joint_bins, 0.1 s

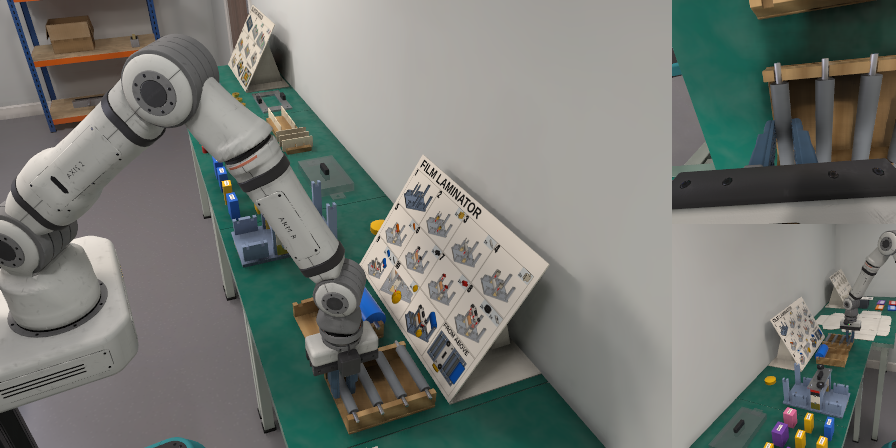R joints 37 44 107 0 28 59, 471 -312 38, 0 0 -100, 99 -11 0, 17. Torso joints 537. Base. Camera 205 -889 789, 35 76 -55, 90 -43 -3

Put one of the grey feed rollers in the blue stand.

128 126 128 128 129 128 23 128 128 128 128
